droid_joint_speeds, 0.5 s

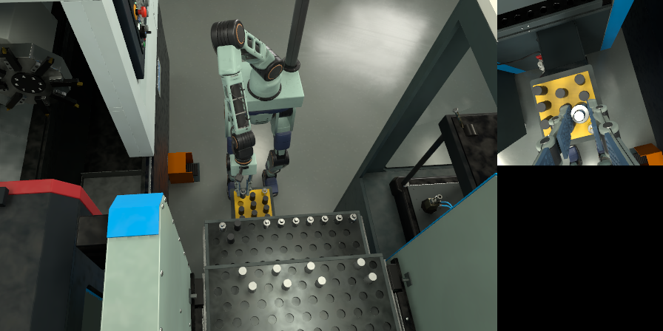R joints 60 32 46 123 -45 25 21, 470 -147 210, 26 -1 -97, -5 -100 0, 24. Torso joints 454. Base. Camera 1144 -276 1723, -46 10 -88, 13 99 4

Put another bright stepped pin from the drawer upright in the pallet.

[-0.76, 0.21, -0.98, 0.11, -0.63, -0.66, 0.64, 0.90, 0.000, 0.000, 0.000, 0.000]
